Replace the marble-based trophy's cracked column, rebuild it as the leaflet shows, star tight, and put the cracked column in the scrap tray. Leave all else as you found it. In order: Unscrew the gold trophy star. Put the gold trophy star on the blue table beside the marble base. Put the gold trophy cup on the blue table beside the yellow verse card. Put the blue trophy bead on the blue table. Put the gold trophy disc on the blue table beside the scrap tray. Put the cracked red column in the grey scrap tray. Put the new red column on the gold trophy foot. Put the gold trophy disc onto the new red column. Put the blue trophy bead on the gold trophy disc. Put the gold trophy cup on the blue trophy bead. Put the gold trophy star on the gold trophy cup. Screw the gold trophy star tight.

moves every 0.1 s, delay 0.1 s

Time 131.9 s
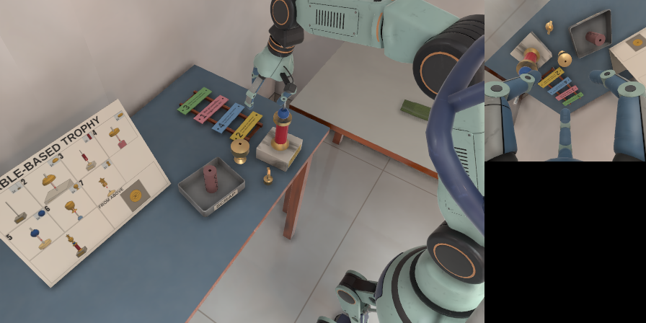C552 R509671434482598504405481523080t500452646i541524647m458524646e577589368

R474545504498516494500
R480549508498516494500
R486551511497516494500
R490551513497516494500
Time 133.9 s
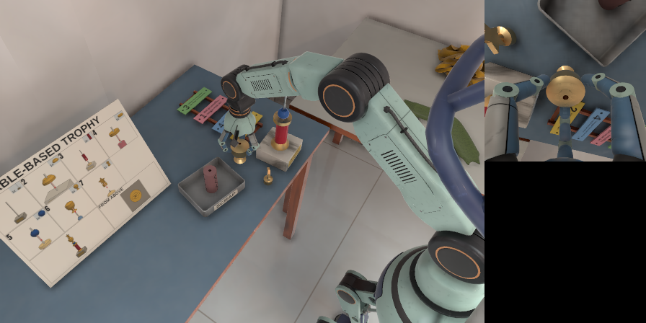C552 R499726442500600500423500563054t500466647i531517647m469517647e553620389

Rt500510497i486492495m514493495
hold
hold
R501494500
R500484500
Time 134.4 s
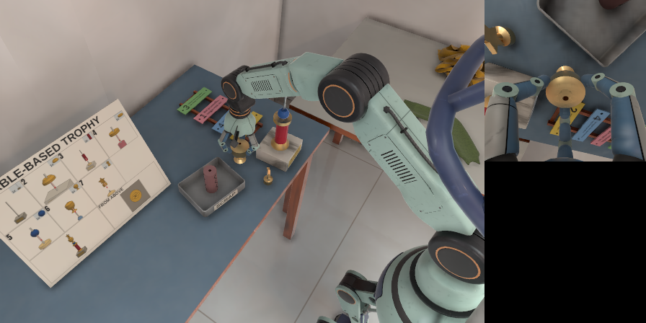C552 R499726442500600500423500563052t500467646i530517646m470517646e553620389

R498470500
R495459501
R490452501
R486449501
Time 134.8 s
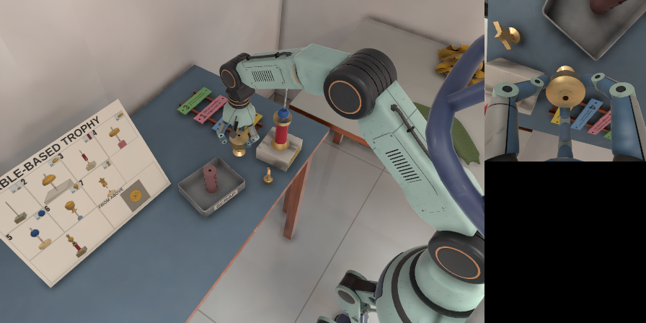C552 R498714442500600500423500563052t500467646i530517646m470517646e555616387

R485448501
R487447501
R492446501
R498446502
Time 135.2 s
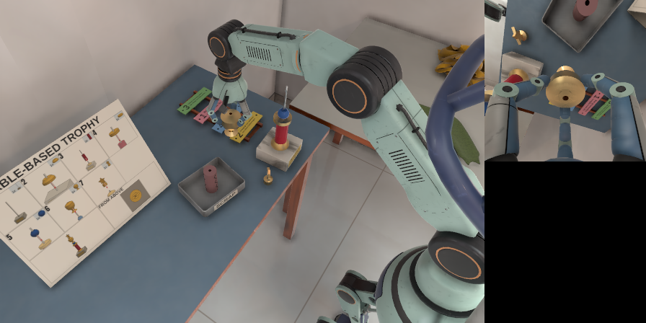C552 R492691442500600500423500563052t500467646i530517646m470517646e555613385

R508448503
R517450504
R527455504
R536462504
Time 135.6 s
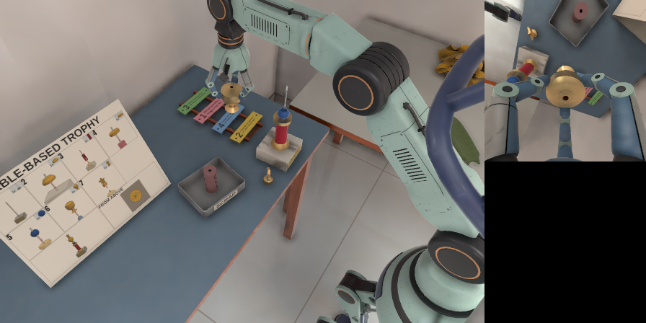C552 R496665444500600500423500563052t500467646i530516646m470517646e560607383

R544469505
R548475505
R550483505
R548490505
